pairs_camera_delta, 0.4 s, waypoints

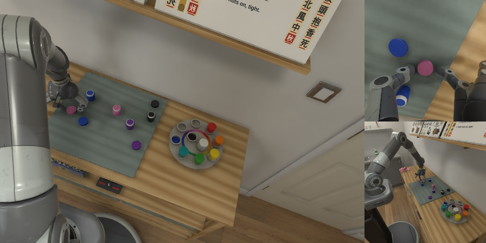R -501 -63 1009, -19 54 82, -98 -14 -13, 51, tips 0 -39 175, 30 125 157, 0 36 178, -30 123 159. Base. Camera 926, 19 -53 -82

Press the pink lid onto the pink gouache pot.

position x=-2 y=+3 z=+3 rotation rx=+0.1 ry=+0.0 rz=+0.0 grip=-1 thumb thumb_x=+0 thumb_y=+1 thumb_z=+0 index index_x=+0 index_y=+0 index_z=+0 middle middle_x=+0 middle_y=-1 middle_z=+1 ring ring_x=+0 ring_y=+3 ring_z=-3 | base forward=+0 left=+0 turn_left=+0.0
